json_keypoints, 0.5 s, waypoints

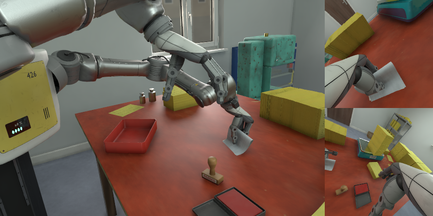R 613 18 304, 0 0 -100, 100 0 0, 104, tips 9 -10 133, 25 112 135, 7 113 135, -11 113 131. L 715 355 24, -18 -13 -98, -79 -58 22, 0, tips 17 -39 134, 25 -54 135, 7 -56 135, -11 -52 132. Camera 711 -489 458, -31 89 -33, 95 30 -8
{"right": {"points": [612.8, 18.3, 424.4, 550.7, 18.1, 304.6, 674.4, 18.2, 304.3], "thumb": [8.8, -9.9, 133.1], "index": [24.9, 112.2, 134.9], "middle": [6.5, 112.7, 135.4], "ring": [-11.4, 113.1, 131.4]}, "left": {"points": [735.7, 370.0, 141.4, 706.7, 348.8, 26.5, 722.4, 360.4, 22.1], "thumb": [16.6, -39.0, 134.1], "index": [24.8, -54.1, 135.4], "middle": [6.7, -56.1, 135.3], "ring": [-11.1, -51.9, 131.9]}}

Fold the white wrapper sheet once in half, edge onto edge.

{"right": {"points": [612.6, 18.1, 424.3, 550.7, 18.0, 304.4, 674.4, 18.0, 304.3]}, "left": {"points": [712.4, 354.8, 137.4, 697.6, 343.8, 17.6, 724.8, 363.7, 17.1], "thumb": [15.6, -33.8, 134.1], "index": [25.3, -66.8, 136.9], "middle": [6.7, -65.9, 135.2], "ring": [-11.1, -61.7, 131.3]}}
